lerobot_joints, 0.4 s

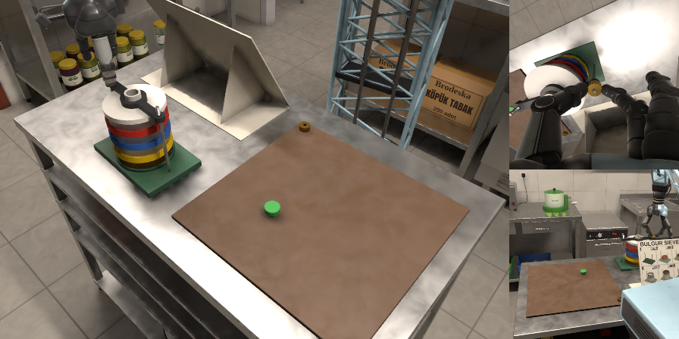R joints 6 57 -34 75 34 58 77, 795 -344 204, 0 0 -100, -54 -84 0, 22, tips 0 -23 176, 30 97 176, 0 22 178, -30 95 176. Torso joints 667. Base. Camera 1326 393 718, -60 -40 -69, -55 84 -1
{"j1.pos": 5.9, "j2.pos": 57.1, "j3.pos": -33.9, "j4.pos": 75.4, "j5.pos": 33.7, "j6.pos": 57.8, "j7.pos": 77.2, "grip.pos": 14, "thumb_x.pos": 0.0, "thumb_y.pos": -22.9, "thumb_z.pos": 175.9, "index_x.pos": 30.3, "index_y.pos": 97.0, "index_z.pos": 175.7, "middle_x.pos": 0.0, "middle_y.pos": 22.2, "middle_z.pos": 178.1, "ring_x.pos": -30.3, "ring_y.pos": 94.5, "ring_z.pos": 176.1, "t1.pos": 666.9, "forward.pos": 0.0, "left.pos": 0.0, "turn_left.pos": 0.0}

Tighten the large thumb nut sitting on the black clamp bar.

{"j1.pos": 1.9, "j2.pos": 59.7, "j3.pos": -42.1, "j4.pos": 75.5, "j5.pos": 42.0, "j6.pos": 60.8, "j7.pos": 116.9, "grip.pos": 5, "thumb_x.pos": 0.0, "thumb_y.pos": -13.6, "thumb_z.pos": 172.4, "index_x.pos": 30.3, "index_y.pos": 95.0, "index_z.pos": 175.7, "middle_x.pos": 0.0, "middle_y.pos": 6.9, "middle_z.pos": 173.0, "ring_x.pos": -30.3, "ring_y.pos": 94.5, "ring_z.pos": 176.1, "t1.pos": 667.0, "forward.pos": 0.0, "left.pos": 0.0, "turn_left.pos": 0.0}
